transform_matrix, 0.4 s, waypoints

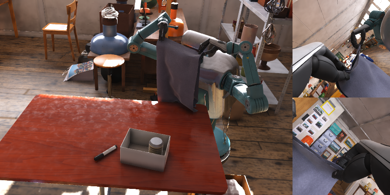R 452 -118 1163, 59 45 -68, 54 41 74, 1, tips 16 33 125, 23 50 126, 5 49 126. L 400 131 1148, 32 -62 -71, -33 63 -70, 0, tips 14 -36 126, 20 -51 126, 5 -52 126. Camera 1559 921 1684, -59 -61 -52, -74 67 5
right matrix: -0.605 0.538 0.587 0.452 0.796 0.409 0.446 -0.118 0.000 0.737 -0.676 1.163; gripper: 0.001; thumb: 0.016 0.033 0.125; index: 0.023 0.050 0.126; middle: 0.005 0.049 0.126
left matrix: -0.888 -0.326 0.323 0.400 -0.459 0.633 -0.623 0.131 -0.001 -0.702 -0.713 1.148; gripper: 0.000; thumb: 0.014 -0.036 0.126; index: 0.020 -0.051 0.126; middle: 0.005 -0.052 0.126

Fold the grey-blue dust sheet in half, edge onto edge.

right matrix: -0.527 0.639 0.561 0.513 0.850 0.396 0.347 -0.109 -0.001 0.660 -0.752 1.102; gripper: 0.000; thumb: 0.016 0.051 0.120; index: 0.020 0.039 0.121; middle: 0.005 0.042 0.123
left matrix: -0.867 -0.374 0.331 0.462 -0.499 0.657 -0.565 0.140 -0.006 -0.654 -0.756 1.086; thumb: 0.017 -0.058 0.119; index: 0.020 -0.040 0.122; middle: 0.005 -0.046 0.123
